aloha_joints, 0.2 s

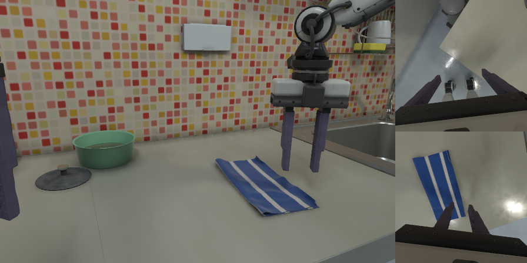R joints 28 128 -56 113 -65 59 -114, 231 -560 62, -1 0 -100, -97 -24 1, 44. L joints 101 -4 -86 65 -81 97 -110, 471 -74 148, 0 0 -100, 0 -100 0, 128. Torso joints 302. Camera 239 0 277, 34 -90 -28, -94 -35 1
[1.761, -0.071, -1.503, 1.139, -1.420, 1.699, -1.915, 1.00, 0.481, 2.227, -0.980, 1.979, -1.127, 1.038, -1.991, 0.35, 0.302]

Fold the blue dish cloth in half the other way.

[1.761, -0.072, -1.503, 1.138, -1.420, 1.699, -1.916, 1.00, 0.408, 2.169, -0.869, 1.869, -1.102, 1.099, -1.847, 0.35, 0.302]
